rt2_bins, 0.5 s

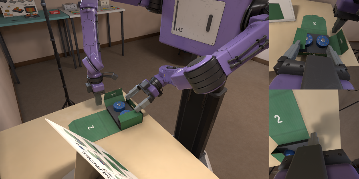R 438 -251 40, 0 1 -100, -27 -96 -1, 0. L 336 -116 65, 83 -23 -51, -28 -96 -2, 94. Base. Camera 768 373 589, -55 -61 -57, -74 67 1

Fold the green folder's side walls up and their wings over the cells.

0 118 105 150 184 112 138 255 131 131 139 87 140 141 0 128 128 128
